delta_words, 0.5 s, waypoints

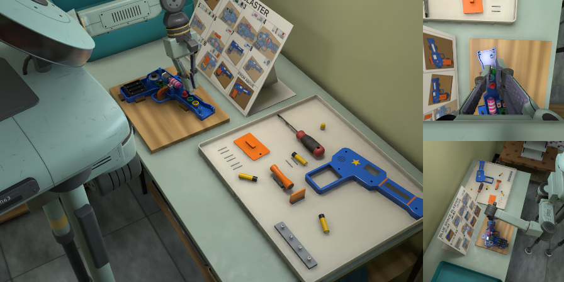R -82 889 1120, 18 94 -30, -85 0 -52, 10. Base. Camera 1004, -2 71 71, 100 3 0

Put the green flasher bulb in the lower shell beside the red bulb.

R left 8 down 35 away 25 ccw 10 close 10
